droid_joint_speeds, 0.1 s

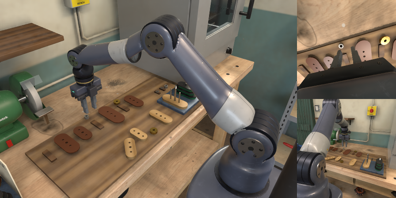R joints -12 57 51 0 73 12, 647 122 943, 0 -1 -100, 1 -100 1, 30. Torso joints 516. Base. Camera -35 562 1536, 53 -62 -58, -76 -65 0

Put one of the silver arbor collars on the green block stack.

[-0.03, 0.11, -0.09, 0.00, -0.03, 0.03, 0.72, 0.000, 0.000, 0.000, 0.00]
